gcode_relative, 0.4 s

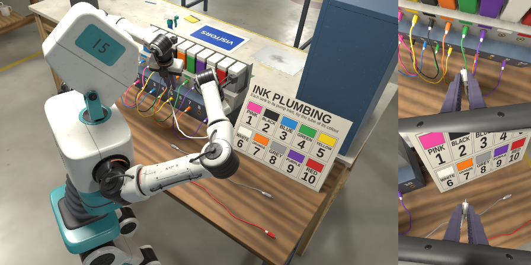R 504 -135 218, 38 -5 -92, -14 -99 0, 13. L 437 191 226, 27 26 -93, 70 -72 0, 13. Base. Camera -88 -870 1071, 39 62 -69, 86 -51 3

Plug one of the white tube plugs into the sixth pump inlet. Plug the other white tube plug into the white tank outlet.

T1 G91 G1 X-24.9 Y62.8 Z-1.9 A-0.5 B0.2 C12.0 S0.0
T2 G91 G1 X8.7 Y48.5 Z-31.6 A-0.1 B-0.2 C-13.6 S0.0
